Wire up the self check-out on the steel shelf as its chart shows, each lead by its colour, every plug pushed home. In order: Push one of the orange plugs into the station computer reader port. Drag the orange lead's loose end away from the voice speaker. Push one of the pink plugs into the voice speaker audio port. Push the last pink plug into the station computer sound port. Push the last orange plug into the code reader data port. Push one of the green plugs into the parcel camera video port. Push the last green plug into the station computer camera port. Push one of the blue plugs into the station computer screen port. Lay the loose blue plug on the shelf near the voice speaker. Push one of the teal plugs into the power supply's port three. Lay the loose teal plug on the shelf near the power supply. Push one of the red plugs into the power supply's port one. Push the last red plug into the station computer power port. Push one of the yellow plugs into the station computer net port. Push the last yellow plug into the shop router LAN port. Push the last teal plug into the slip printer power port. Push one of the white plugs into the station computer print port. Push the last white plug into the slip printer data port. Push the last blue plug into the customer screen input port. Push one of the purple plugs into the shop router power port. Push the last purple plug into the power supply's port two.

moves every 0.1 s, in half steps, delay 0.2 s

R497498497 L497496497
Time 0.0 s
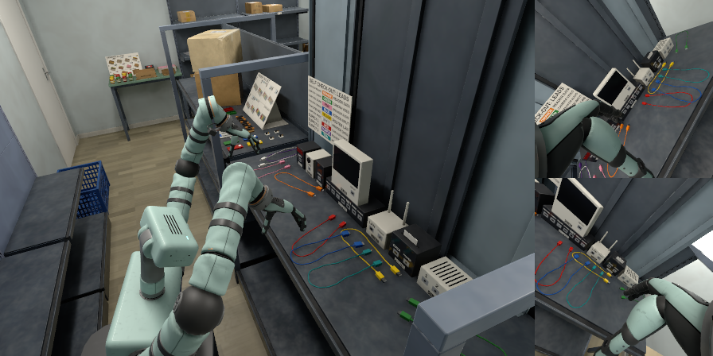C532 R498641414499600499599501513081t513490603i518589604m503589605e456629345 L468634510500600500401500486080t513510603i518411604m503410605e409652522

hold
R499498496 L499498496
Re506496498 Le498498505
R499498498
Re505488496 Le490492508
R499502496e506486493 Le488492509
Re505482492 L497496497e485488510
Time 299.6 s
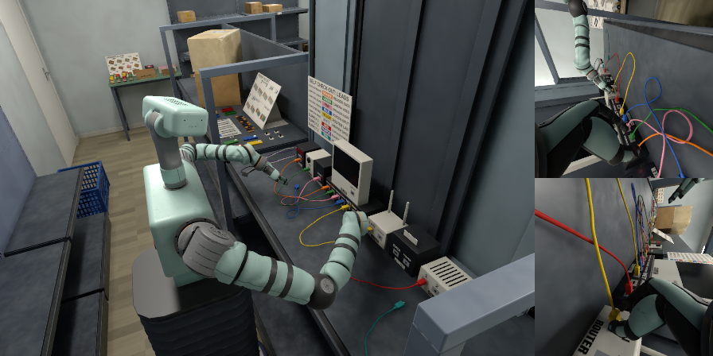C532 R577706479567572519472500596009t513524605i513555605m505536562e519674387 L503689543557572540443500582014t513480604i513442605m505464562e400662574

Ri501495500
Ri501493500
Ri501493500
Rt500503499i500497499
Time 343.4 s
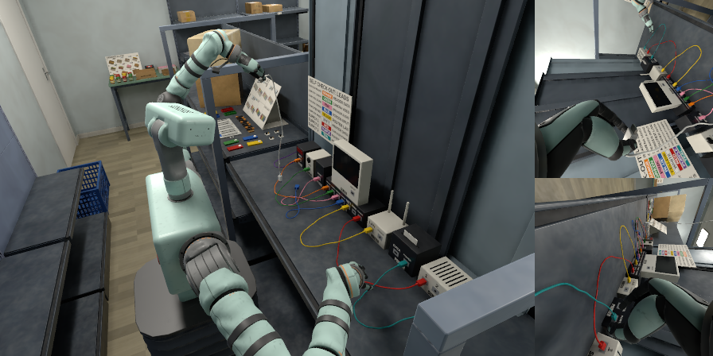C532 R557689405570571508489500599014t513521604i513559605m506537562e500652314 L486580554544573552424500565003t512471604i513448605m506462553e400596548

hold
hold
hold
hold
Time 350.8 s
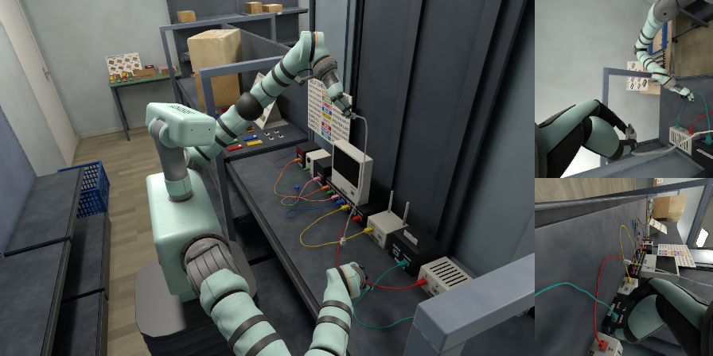C532 R557689405570571508489500599014t513521604i513559605m506537562e500652314 L545578452557582499502500600003t513471604i513448605m506462553e478588504

hold
hold
hold
hold
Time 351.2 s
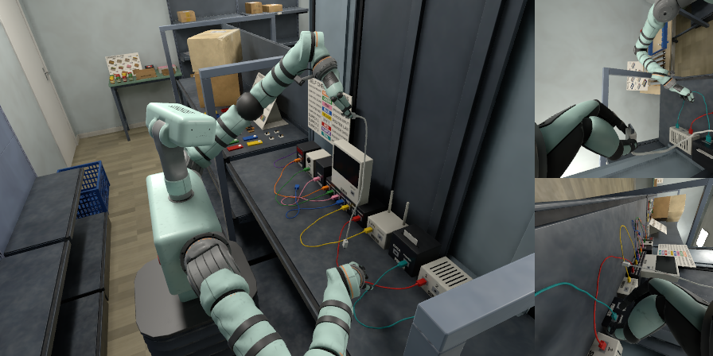C532 R557689405570571508489500599014t513521604i513559605m506537562e500652314 L545578452557582499502500600003t513471604i513448605m506462553e478588504

hold
hold
hold
hold
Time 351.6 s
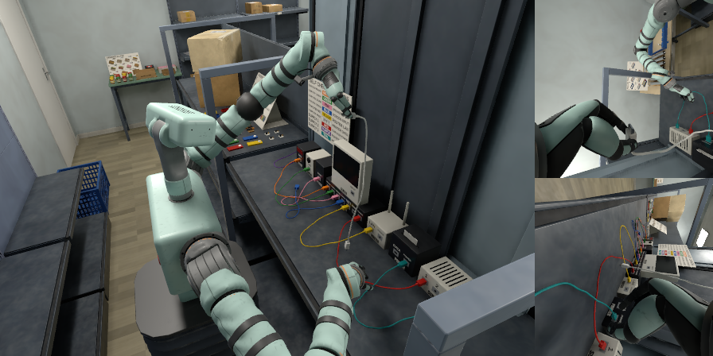C532 R557689405570571508489500599014t513521604i513559605m506537562e500652314 L545578452557582499502500600003t513471604i513448605m506462553e478588504

hold
hold
hold
hold
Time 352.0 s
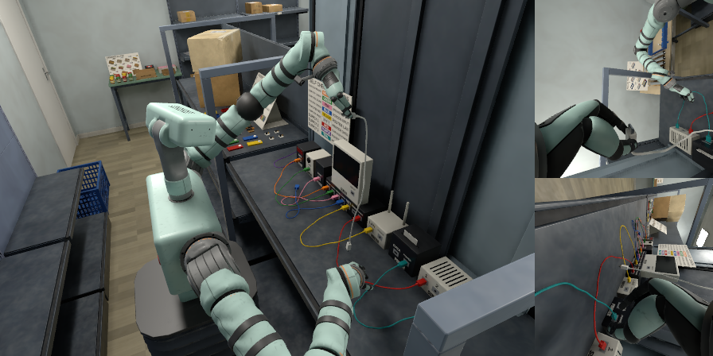C532 R557689405570571508489500599014t513521604i513559605m506537562e500652314 L545578452557582499502500600003t513471604i513448605m506462553e478588504

Lt500486495
hold
hold
hold
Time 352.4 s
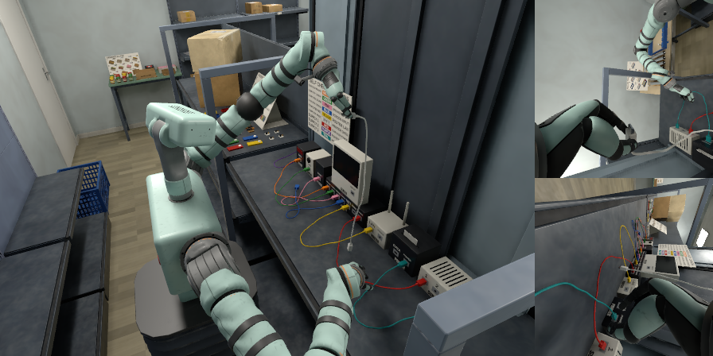C532 R557689405570571508489500599014t513521604i513559605m506537562e500652314 L545578452557582499502500600003t513471604i513448605m506462553e478588504

hold
hold
hold
hold
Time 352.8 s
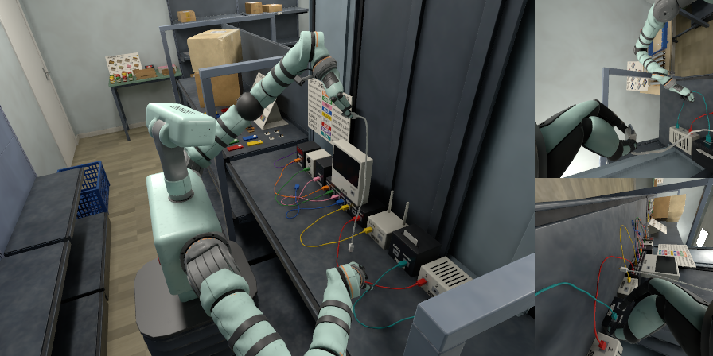C532 R557689405570571508489500599014t513521604i513559605m506537562e500652314 L545578452557582499502500600003t512471604i513448605m506462553e478588504

hold
hold
hold
hold
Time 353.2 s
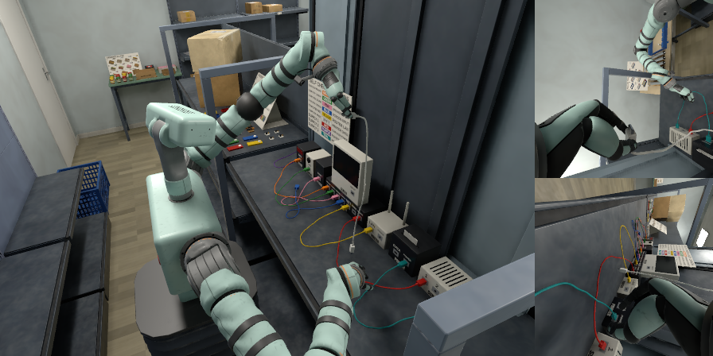C532 R557689405570571508489500599014t513521604i513559605m506537562e500652314 L545578452557582499502500600003t512471604i513448605m506462553e478588504

hold
hold
hold
hold
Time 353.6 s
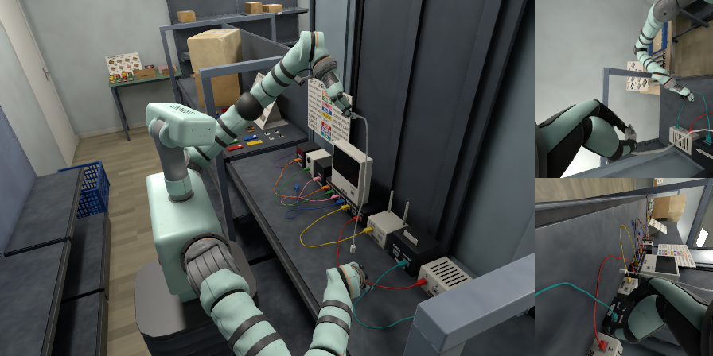C532 R557689405570571508489500599014t513521604i513559605m506537562e500652314 L545578452557582499502500600003t512471604i513448605m506462553e478588504

hold
hold
hold
hold
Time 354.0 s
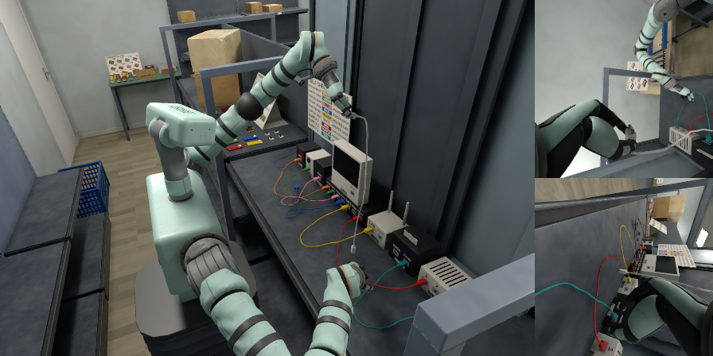C532 R557689405570571508489500599014t513521604i513559605m506537562e500652314 L545578452557582499502500600003t512471604i513448605m506462553e478588504

hold
hold
hold
hold
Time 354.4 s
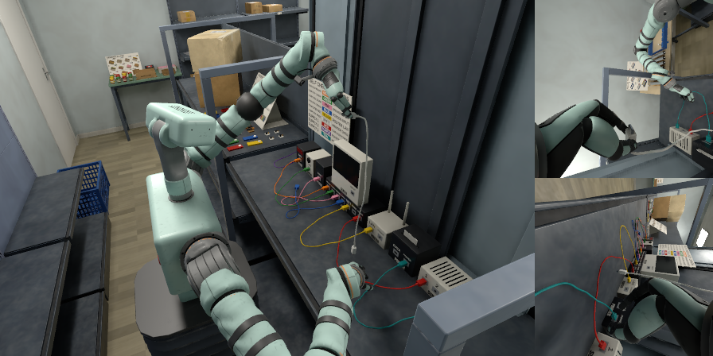C532 R557689405570571508489500599014t513521604i513559605m506537562e500652314 L545578452557582499502500600003t512471604i513448605m506462553e478588504

hold
hold
hold
hold
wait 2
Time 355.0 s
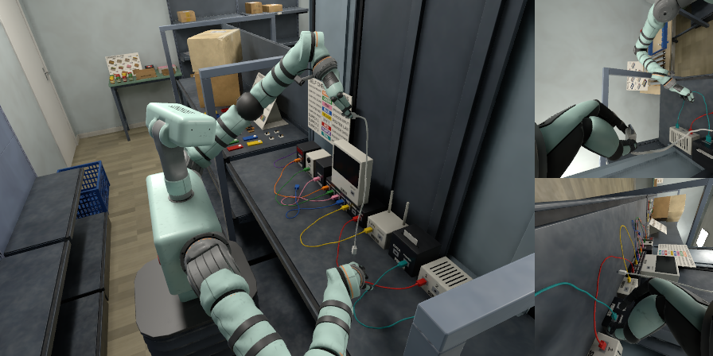C532 R557689405570571508489500599014t513521604i513559605m506537562e500652314 L545578452557582499502500600003t512471604i513448605m506462553e478588504

Lt502486495
L496498501
L498498501
L502498499
L505498496501500497500
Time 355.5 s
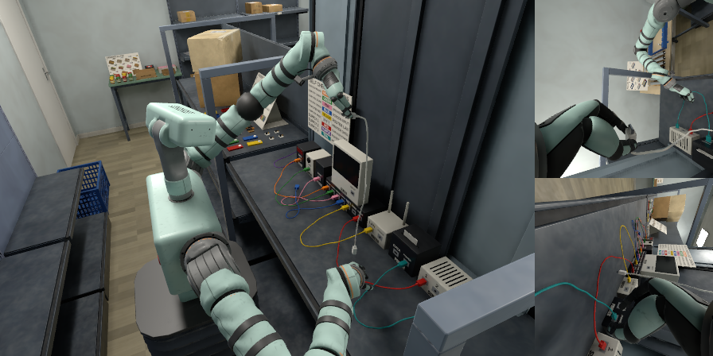C532 R557689405570571508489500599014t513521604i513559605m506537562e500652314 L546578452557582499502500600003t513471604i513448605m506462553e478588504

L509500495
L513502495
L513500495
L512500493
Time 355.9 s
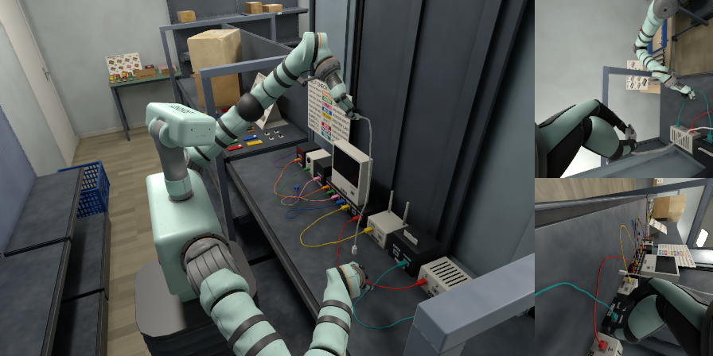C532 R557689405570571508489500599014t513521604i513559605m506537562e500652314 L549579450558582499502500600003t513471604i513448605m506462553e479588500

L513500495
L511502496
L511500494499498496500
L512500493
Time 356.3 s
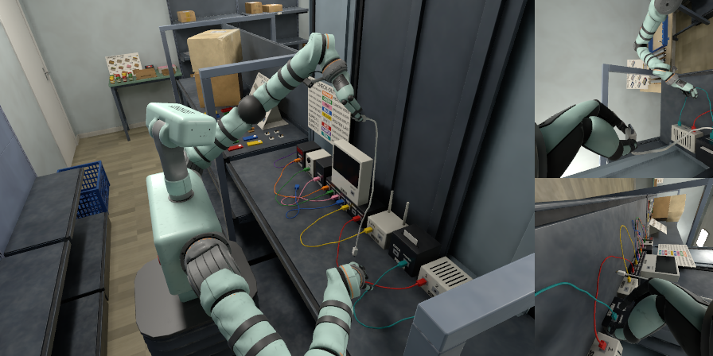C532 R557689405570571508489500599014t513521604i513559605m506537562e500652314 L552580449558582499502500600003t513471604i513448605m506462553e480588495

L511502494
L504506494
L494510496
L481520501501502497500
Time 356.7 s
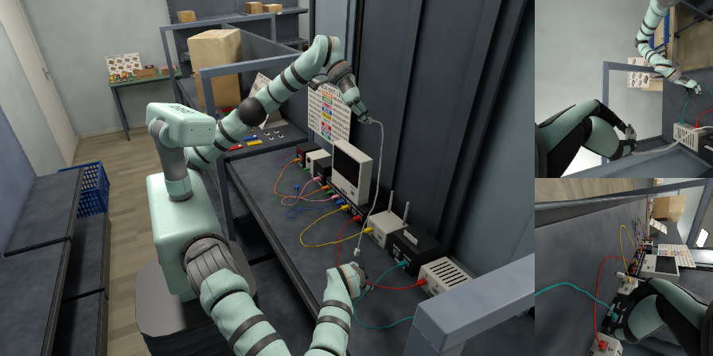C532 R557689405570571508489500599014t513521604i513559605m506537562e500652314 L555581447559581499501500600003t513471604i513448605m506462553e480589492

L470526505e502518566
L464530505
L461534504499502503500
L458540503
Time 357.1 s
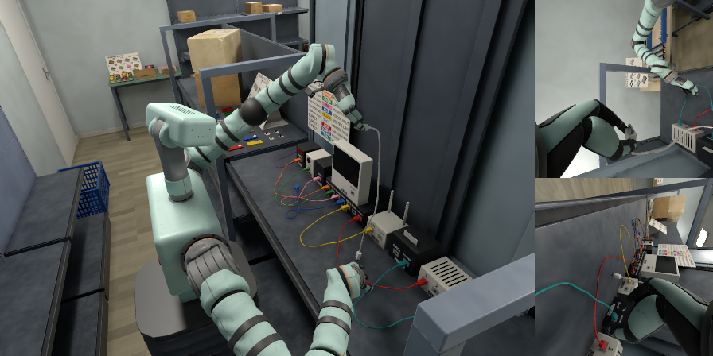C532 R557689405570571508489500599014t513521604i513559605m506537562e500652314 L551587447560580499502500600003t513471604i513448605m506462553e480592505

L455546500500504500500
L451554501500504500500
L448562505499504503500
L447566507499506503500
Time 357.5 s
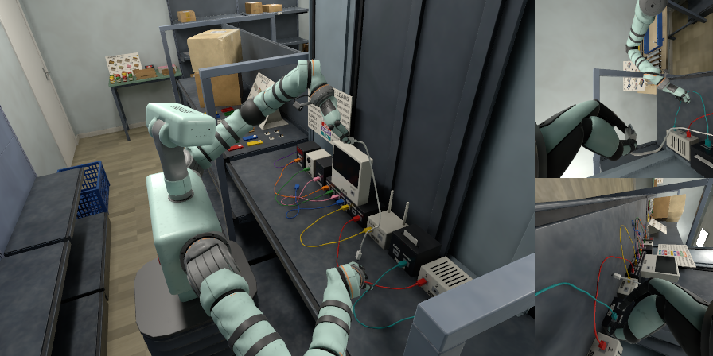C532 R557689405570571508489500599014t513521604i513559605m506537562e500652314 L542598447560580498504500600003t513471604i513448605m506462553e479599517

L448568509500508500500
L450572508500508500500
L453572507501508502500
L454570509501510502500e485540540
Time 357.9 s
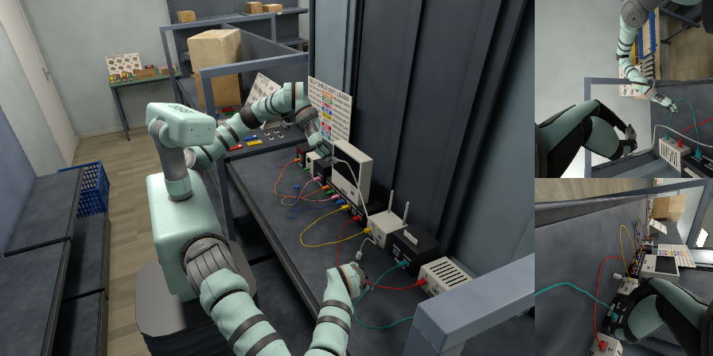C532 R557689405570571508489500599014t513521604i513559605m506537562e500652314 L531613448561579495508500600003t513471604i513448605m506462553e476608529

L455570511500510500500
L456570513500510500500
L457572516500510500500
L458574518500512500500
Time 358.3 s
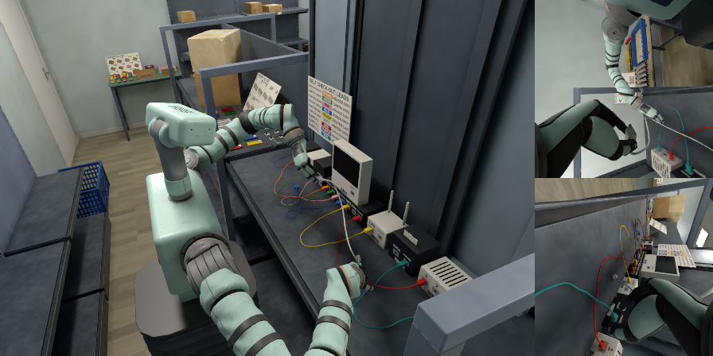C532 R557689405570571508489500599014t513521604i513559605m506537562e500652314 L522629450560579491515500599003t513471604i513448605m506462553e473617538

L457574521500512500500
L459572522499512498500
L462572523499514498500
L463570527500514500500
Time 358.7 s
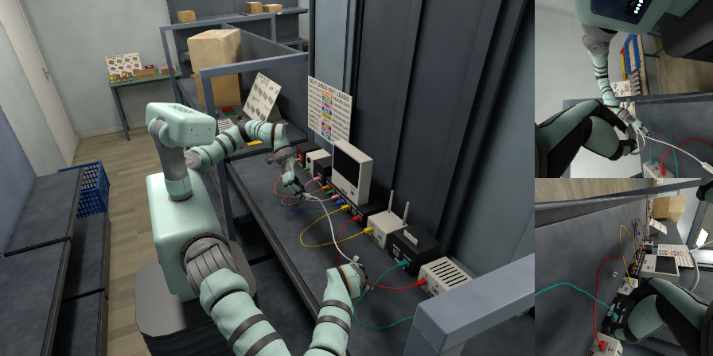C532 R557689405570571508489500599014t513521604i513559605m506537562e500652314 L513646454561578485524500597003t513471604i513448605m506462553e467630546

L467570532500514500500
L470570535500514500500
L472570539500516500500
L475566542499516498500
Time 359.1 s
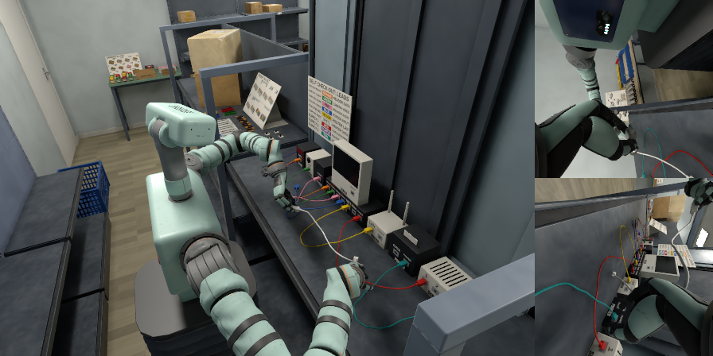C532 R557689405570571508489500599014t513521604i513559605m506537562e500652314 L507662460559577478534500594003t513471604i513448605m506462553e458644552

L477564545501516497500
L478564549502516499500
L481566550500518500500
L482562554500518500500
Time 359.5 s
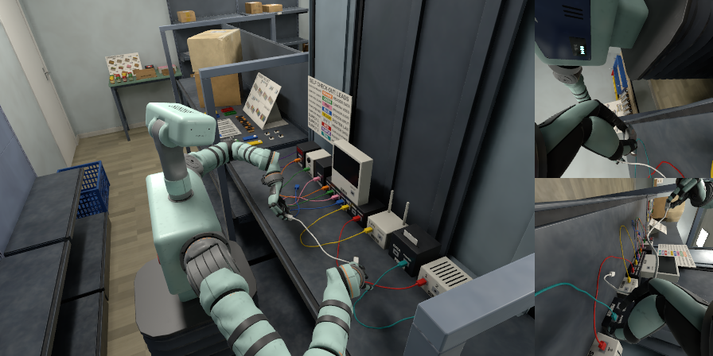C532 R557689405570571508489500599014t513521604i513559605m506537562e500652314 L502677470557577471546500589003t513471604i513448605m506462553e444655557

L484556560502518499500
L486554563502518499500
L487554567500518500500
L488550569500518500500
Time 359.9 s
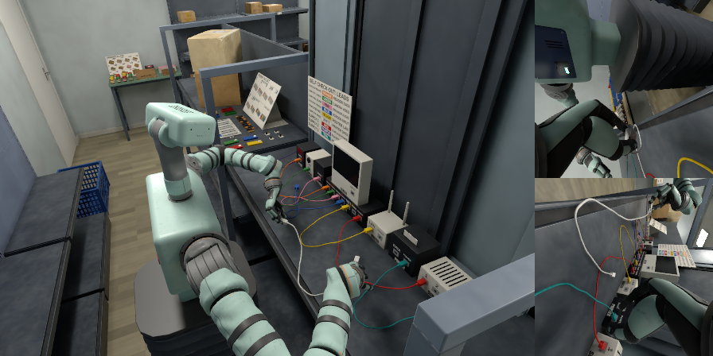C532 R557689405570571508489500599014t513521604i513559605m506537562e500652314 L498691483553576463558500582003t513471604i513448605m506462553e433661558

L490544568502518499500
L489540562502516499500
L492534552503512501500
L494528541503510501500
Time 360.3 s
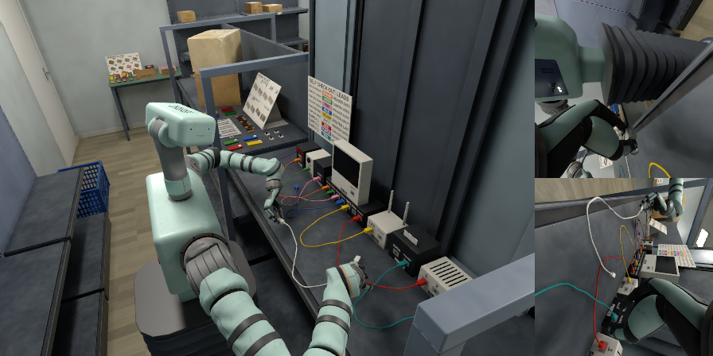C532 R557689405570571508489500599014t513521604i513559605m506537562e500652314 L496702497548576455568500573003t513471604i513448605m506462553e427663559

L494526530502506499500
L494524524502504499500
L495524521502504499500
L494526517
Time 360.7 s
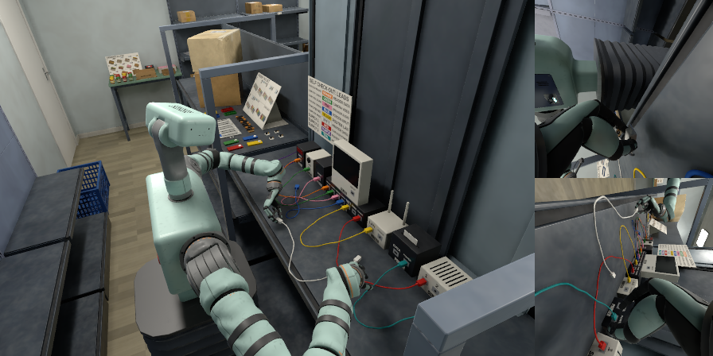C532 R557689405570571508489500599014t513521604i513559605m506537562e500652314 L495708505545576453572500569003t513471604i513448605m506462553e425664558

L495524515
L495518510
L495510504
L496504501
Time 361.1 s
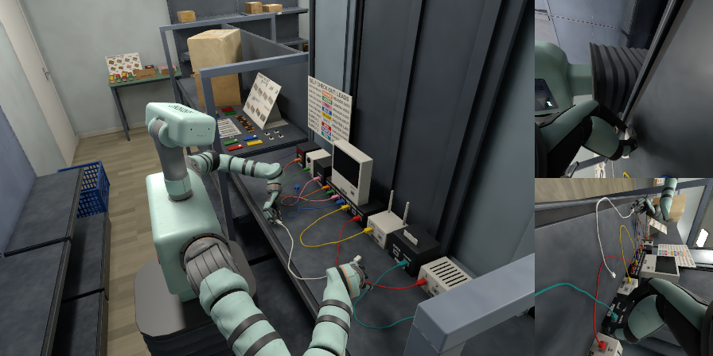C532 R557689405570571508489500599014t513521604i513559605m506537562e500652314 L494714508545576453573500568003t513471604i513448605m506462553e425666558

L498500501501500502500
hold
hold
hold
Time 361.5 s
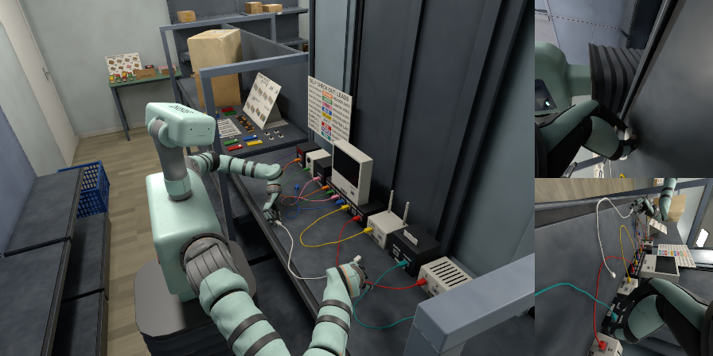C532 R557689405570571508489500599014t513521604i513559605m506537562e500652314 L494714508544577453573500568003t512471604i513448605m506462553e425666558

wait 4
Lt503486495
hold
hold
hold
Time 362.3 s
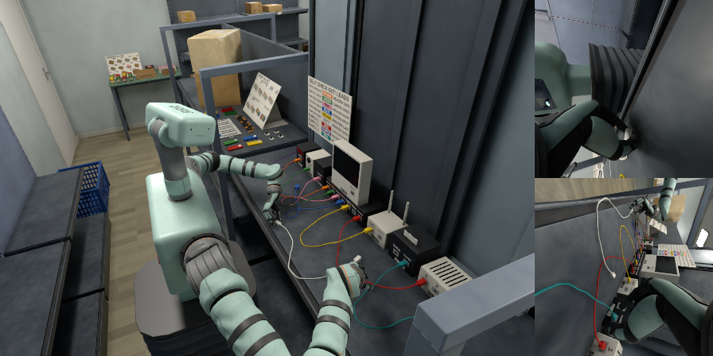C532 R557689405570571508489500599014t513521604i513559605m506537562e500652314 L494714508544577453573500568003t513471604i513448605m506462553e425666558

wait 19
Lt501492497i501508498
Lt500499500i500501500
Lt500501500i500499500
Lt500502500i500499500
Lt500502500i500498500
Lt500502500i500498500
Lt500507500i500494500m500501503
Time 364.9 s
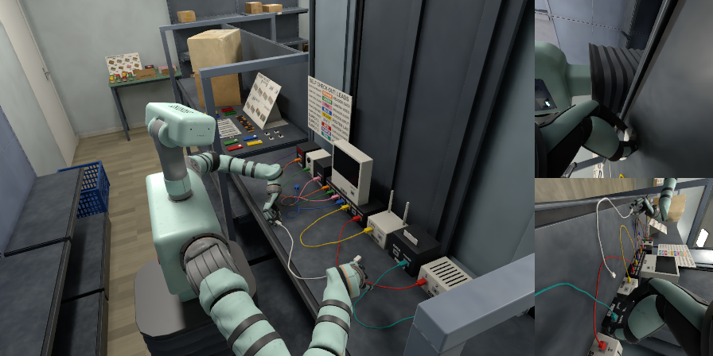C532 R557689405570571508489500599014t513521604i513559605m506537562e500652314 L494715509544577453573500568007t512474604i513446605m506462553e425666558

Lt500507500i500494500m500500505
Li500495500m500500506
Lm500500505
Lm500500505
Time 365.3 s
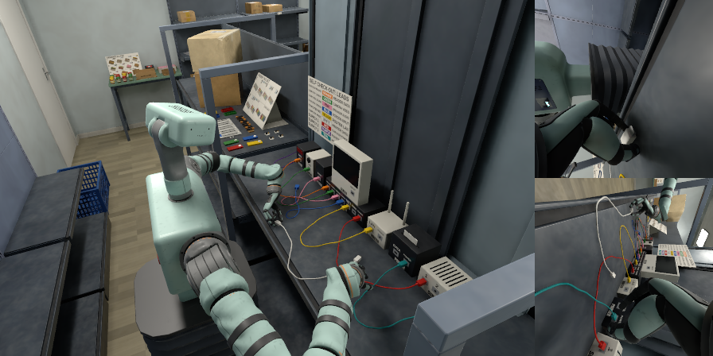C532 R557689405570571508489500599014t513521604i513559605m506537562e500652314 L494715508544577453573500568016t512480604i513440605m506463557e425666558

Li500501500
hold
hold
L497490499
L497478499
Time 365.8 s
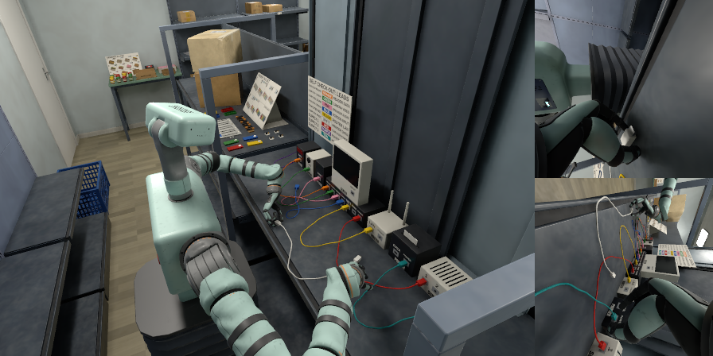C532 R557689405570571508489500599014t513521604i513559605m506537562e500652314 L494715508544577453573500568017t512481604i513440605m506463562e425666558

L499462498
L500444496
L499440496
L499450498
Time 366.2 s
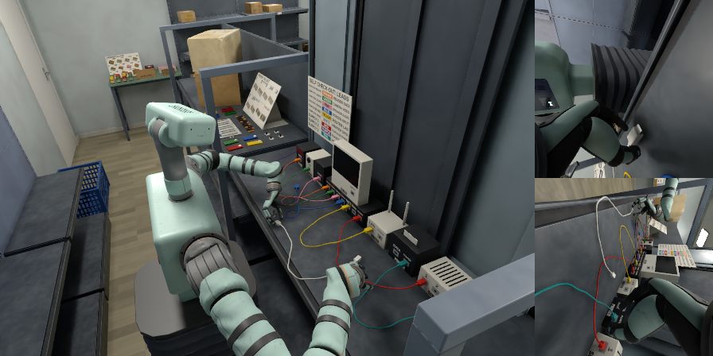C532 R557689405570571508489500599014t513521604i513559605m506537562e500652314 L494707508544577453573500569016t512481604i513440605m506463562e425662559

L500466500
L498482501
hold
L497498499
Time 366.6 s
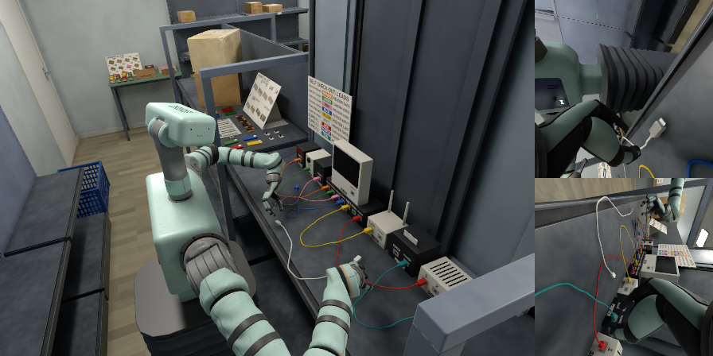C532 R557689405570571508489500599014t513521604i513559605m506537562e500652314 L495700508544577453573500569016t512481604i513440605m506463562e425658560

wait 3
L499498498
hold
L499498498
hold
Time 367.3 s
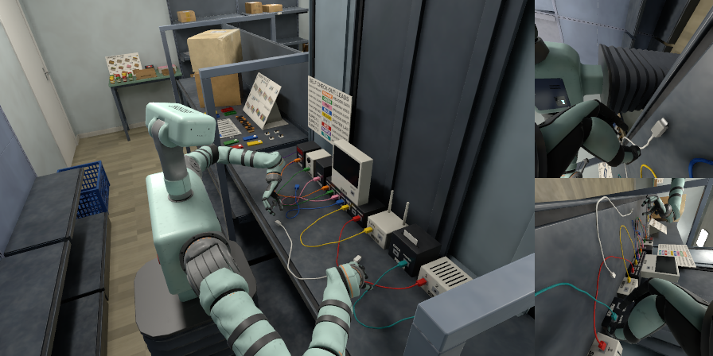C532 R557689405570571508489500599014t513521604i513559605m506537562e500652314 L495700508544577453573500568016t512481604i513440605m506463562e425659560

hold
R492498507500496500500 L500496504499496498500
R487496516500488500500t500498500i500501500 L501494513499488498500t501503500i500498500
R477496530500480500500 L503494520500478500500
R470496544500472500500 L508492527500470500500
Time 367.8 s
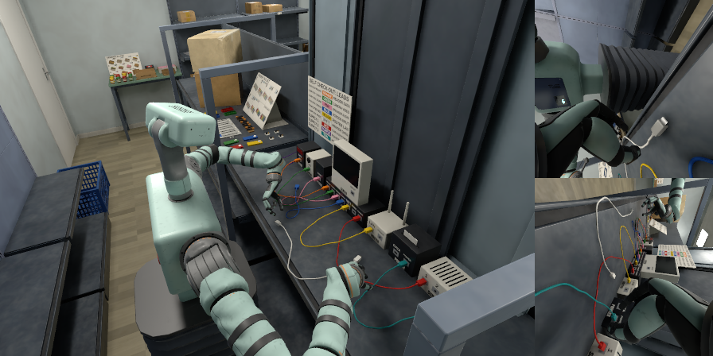C532 R556689407569571511485500599014t513521604i513559605m506537562e501652314 L495699509546576455570500571017t512481604i513440605m506463562e424658560

R464498552500468500500i500501500 L510492531499466498500t500501500e468484506
R462498557500466500500 L510492532499464498500
R462498557500464500500 L510490531499462498500
R461498555500464500500 L510490532499462496500
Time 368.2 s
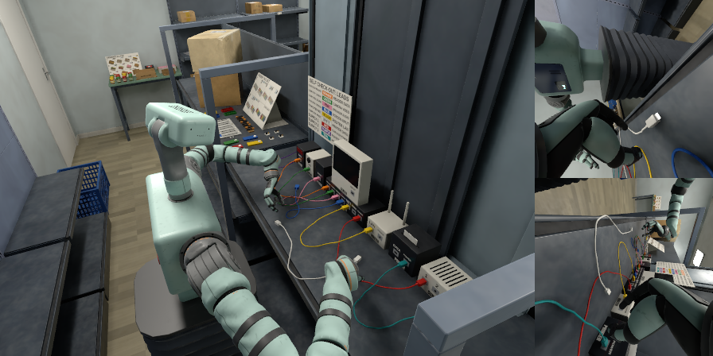C532 R549689419565571526463500593017t513519604i513560605m506537562e506653319 L498698516556576467550500586020t513484604i513438605m506463562e417655562

R460498554502464499500 L510492532499462496500
R460496554502464499500 L510492531499462498500
R463496555500464500500 L510492531499464498500
R464498558500464500500 L511494530499464498500
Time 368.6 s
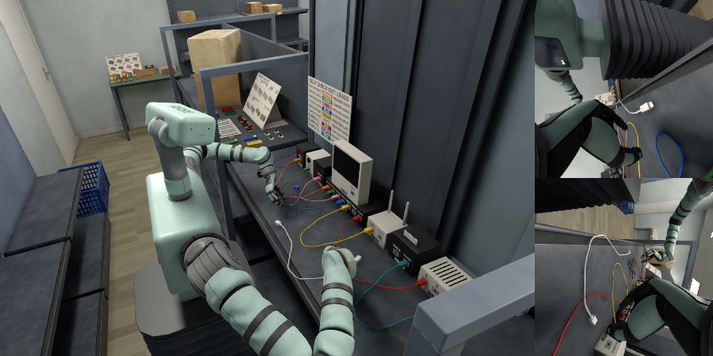C532 R542689430558571541442500581017t513519604i513560605m506537562e513657326 L500697523564575482527500596020t513484604i513438605m506463562e410652562

R464498558500464500500 L511494530499462498500
R464500557500466500500 L510492531501462497500e484470502
R463500555501466502500 L510494531501462497500
R463500555501464502500 L511494530501464497500
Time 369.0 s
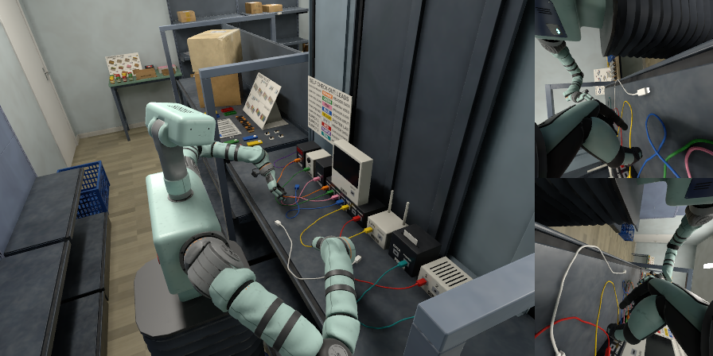C532 R534689444545571555422501562017t513519604i513560605m506537562e520661338 L503696530567574501498500600020t513484604i513438605m506463562e405648562

R460502554502464499500 L513494529501464497500
R460504554502466499500 L515496528501462497500
R463504555500466500500 L515496528502462499500
R464504557500464500500 L513494527502462499500
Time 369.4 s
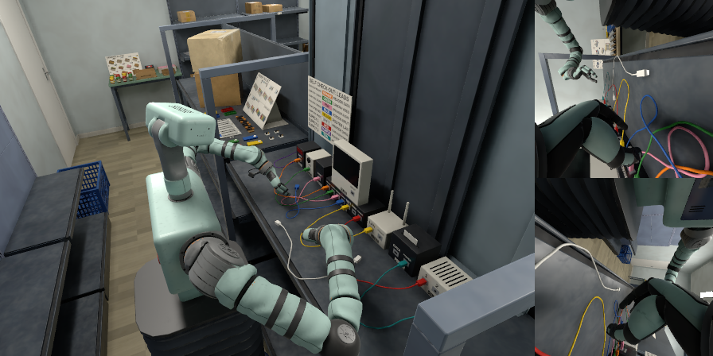C532 R525691457528570565408500539017t513519604i513560605m506537562e525666352 L506696538565573520470500596020t513484604i513438605m506463562e405642563

R464506558500464500500 L513496527499464498500
R464506558502466499500 L513498529501464497500
R464506557502466499500 L513500529502462499500
R463508555500466500500 L514498531501462497500
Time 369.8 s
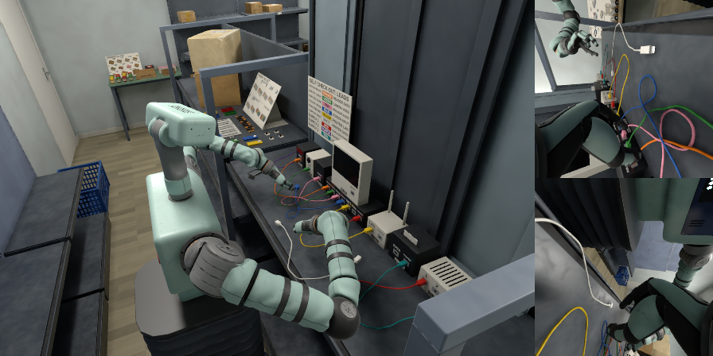C532 R516693472507570571400500510017t513519604i513560605m506537562e529668370 L510696545556573539442500582020t513484604i513438605m506463562e406641563

R463508555500466500500 L514498531503460497500
R466508556500466500500 L512500532504460499500
R468510555502466499500 L515502533502460499500
R467512553501466497500 L517504532502462499500
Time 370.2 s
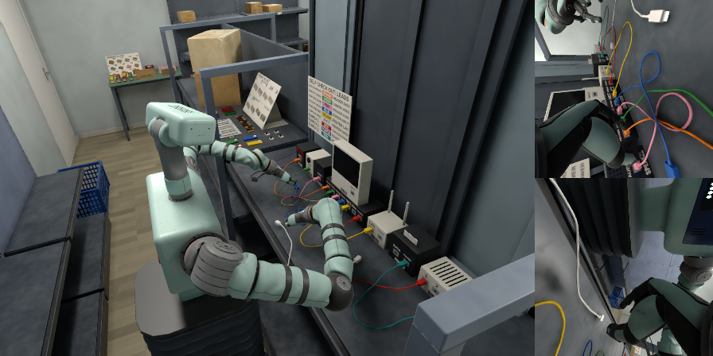C532 R508695485487570570402499483017t513519604i513560605m506537562e528668390 L513696553543572554421500562020t513484604i513438605m506463562e407651562

R466514551499468498500 L516504530504462499500
R467514549500472500500 L514504531504462499500
R476510537502480499500 L513506529503464501500
R485504523501486497500 L513506527503466501500
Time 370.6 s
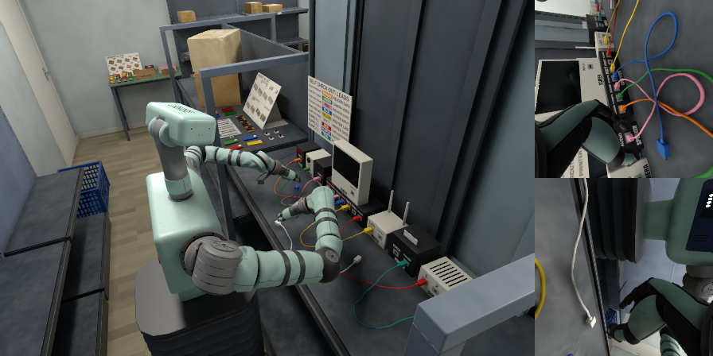C532 R501698496472570565408499461017t513519604i513560605m506537562e522666410 L516698560529571564409501541020t513484604i513438605m506463562e413661560

R492500507 L510504520503474501500
L506502511502482499500
L503500503
L499498498
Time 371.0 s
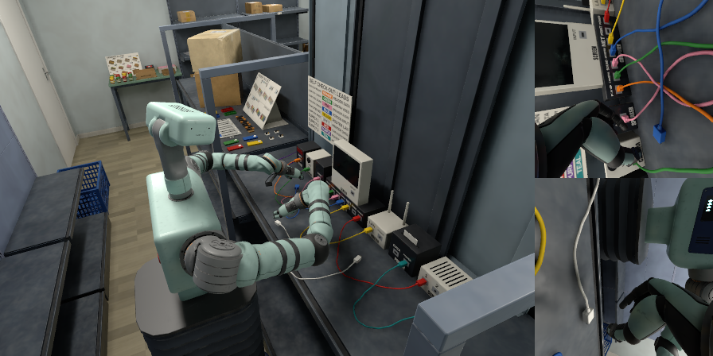C532 R498700501466570563412500453017t513519604i513560605m506537562e519665415 L518700566514571569402500520020t513484604i513438605m506463562e419667558

hold
hold
hold
hold
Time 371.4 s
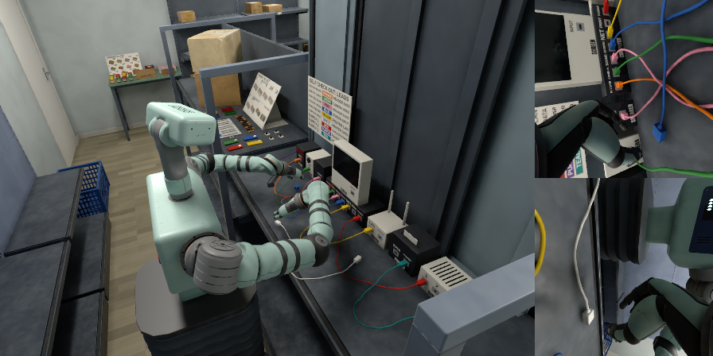C532 R498700501467570563412500453017t513519604i513560605m506537562e519665415 L519700566513571570402501518020t513484604i513438605m506463562e419668557

hold
R498496494
R498496494
hold
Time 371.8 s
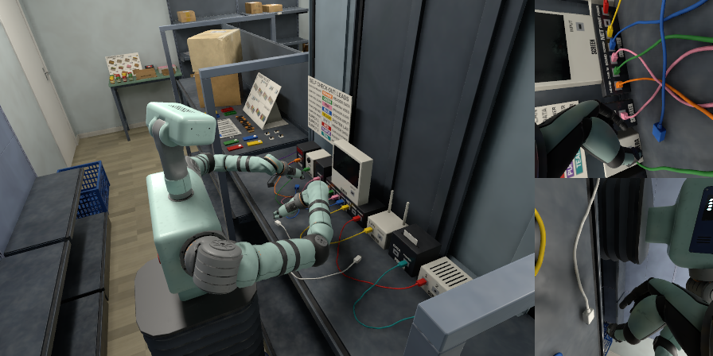C532 R498700500467570563412500453017t513519604i513560605m506537562e519665415 L519700566513571570402500518020t513484604i513438605m506463562e419668557

hold
R494508507500504500500
R487520516500508500500
R479532523500514500500
R475542529500516500500
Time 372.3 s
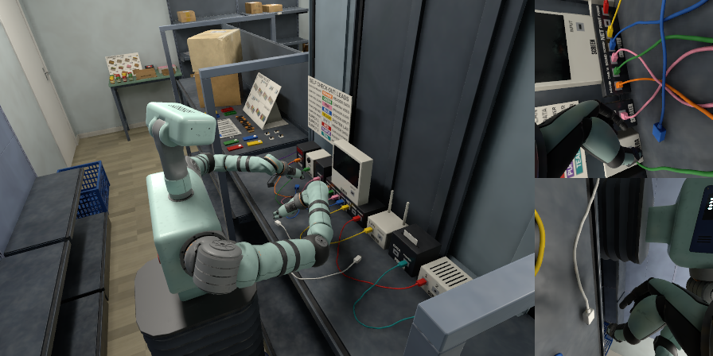C532 R497702502468570564411500455017t513519604i513560605m506537562e518666416 L519700566513571570402500518020t513484604i513438605m506463562e419668557

R480542520500514500500
R487536511502508499500
R493528503502504499500
R495518498
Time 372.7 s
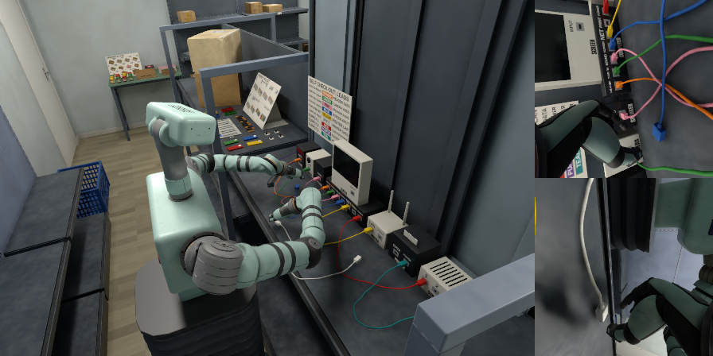C532 R493712508474570566407500464017t513519604i513560605m506537562e513672418 L519700566513571570402500518020t513484604i513438605m506463562e419668557

R499508496
hold
hold
Rt500502500i500498500
